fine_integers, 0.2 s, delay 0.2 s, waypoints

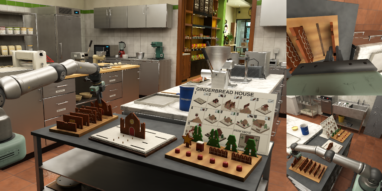R 833 103 118, 28 2 -96, 96 8 28, 10. Base. Camera -559 -1045 525, 84 50 -20, 51 -86 1
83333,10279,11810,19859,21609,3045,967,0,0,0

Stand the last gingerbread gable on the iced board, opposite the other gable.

83128,10082,13770,19769,21514,3183,773,-3,-107,0
